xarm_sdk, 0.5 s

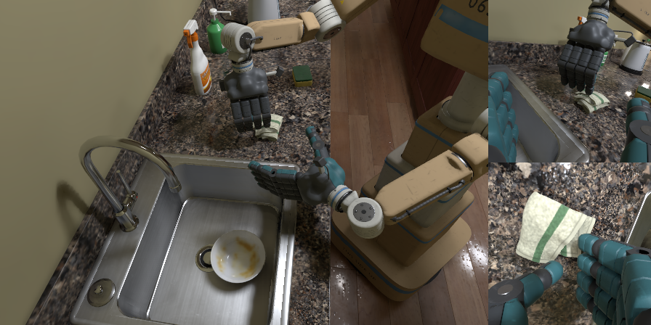R 552 -388 939, 2 17 -98, 48 86 16, 19, tips 0 -23 180, 43 22 184, 14 22 184, -14 22 184, -43 22 184. L 595 -168 989, -1 -99 -11, -97 -2 23, 156, tips 0 97 180, 43 -93 183, 14 -93 183, -14 -93 183, -43 -93 183. Camera 974 258 1650, -32 -56 -77, -81 58 -8
right.set_servo_cartesian([551.7, -387.9, 938.6, 170.8, -4.0, 151.3])
right.set_gripper_position(103)
right.move_thumb(0.0, -23.1, 180.0)
right.move_index(42.7, 21.7, 183.7)
right.move_middle(14.2, 21.7, 183.7)
right.move_ring(-14.2, 21.7, 183.7)
right.move_little(-42.7, 21.7, 183.7)
left.set_servo_cartesian([594.5, -167.8, 989.1, 115.4, -75.5, -25.0])
left.set_gripper_position(850)
left.move_thumb(0.0, 96.6, 180.2)
left.move_index(42.7, -93.4, 183.4)
left.move_middle(14.2, -93.4, 183.4)
left.move_ring(-14.2, -93.4, 183.4)
left.move_little(-42.7, -93.4, 183.4)

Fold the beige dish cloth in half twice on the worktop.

right.set_servo_cartesian([540.8, -394.4, 958.3, 168.9, 0.8, 143.4])
right.set_gripper_position(214)
right.move_thumb(0.0, -33.7, 180.2)
right.move_index(42.7, 30.4, 183.6)
right.move_middle(14.2, 30.4, 183.6)
right.move_ring(-14.2, 30.4, 183.6)
right.move_little(-42.7, 30.4, 183.6)
left.set_servo_cartesian([594.2, -168.0, 989.3, 115.6, -75.5, -25.1])
